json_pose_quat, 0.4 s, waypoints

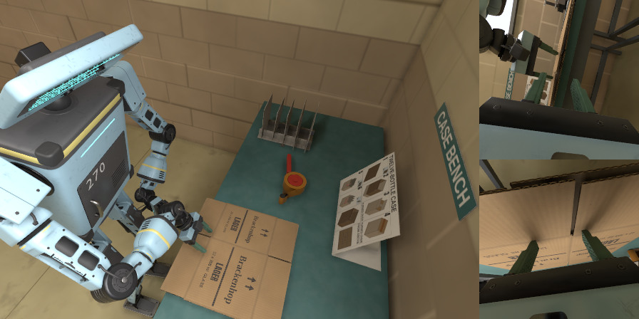R 405 8 30, 58 1 -81, -2 100 0, 80. L 237 67 9, 87 -49 0, 0 0 -100, 45. Base. Camera 616 -504 1070, -12 69 -72, 98 21 4
{"right": {"position": [0.405, 0.008, 0.030], "rotation": [0.305, -0.007, 0.952, 0.003], "gripper": 0.080}, "left": {"position": [0.237, 0.067, 0.009], "rotation": [0.355, -0.357, 0.610, -0.612], "gripper": 0.045}, "base": [0.000, 0.000, 0.000]}

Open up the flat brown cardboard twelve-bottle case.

{"right": {"position": [0.398, 0.008, 0.023], "rotation": [0.298, -0.003, 0.955, 0.007]}}
